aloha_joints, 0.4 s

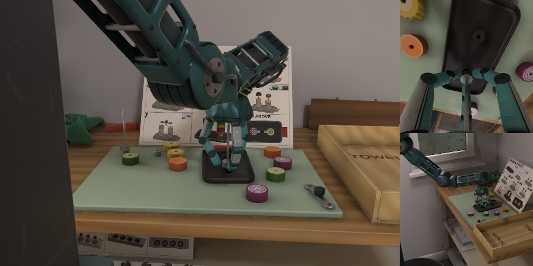R joints 33 41 60 41 -111 82, 528 -206 44, 0 1 -100, -23 -97 -1, 29, tips 0 -23 153, 20 11 153, -20 11 152. Torso joints 702. Camera -232 -166 331, 96 3 -28, 3 -100 0
[0.567, 0.711, 1.046, 0.709, -1.934, 1.432, 0.20, 0.000, -0.023, 0.153, 0.020, 0.011, 0.153, -0.020, 0.011, 0.152, 0.702]

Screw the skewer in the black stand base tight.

[0.565, 0.721, 1.026, 0.705, -1.946, 1.403, 0.20, 0.000, -0.022, 0.153, 0.019, 0.012, 0.153, -0.020, 0.011, 0.152, 0.702]
